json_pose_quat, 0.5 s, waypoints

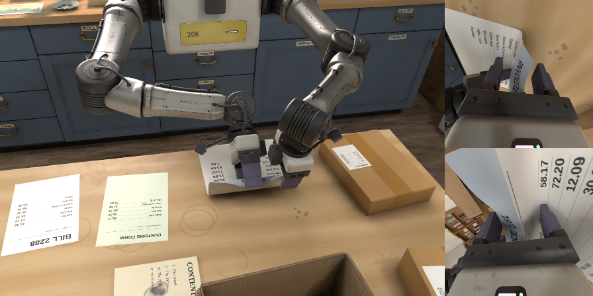R 613 -9 903, 74 0 -67, -67 0 -74, 71. L 623 70 933, -25 0 -97, 97 1 -25, 55. Base. Camera 1201 -194 1503, -76 16 -63, 19 98 1
{"right": {"position": [0.613, -0.009, 0.903], "rotation": [0.289, -0.646, 0.645, -0.287], "gripper": 0.071}, "left": {"position": [0.623, 0.070, 0.933], "rotation": [0.090, -0.699, -0.703, 0.091], "gripper": 0.055}, "base": [0.000, 0.000, 0.000]}

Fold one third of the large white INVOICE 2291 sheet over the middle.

{"right": {"position": [0.612, -0.009, 0.899], "rotation": [0.289, -0.647, 0.646, -0.286], "gripper": 0.073}, "left": {"position": [0.620, 0.070, 0.929], "rotation": [0.093, -0.699, -0.703, 0.093], "gripper": 0.015}}
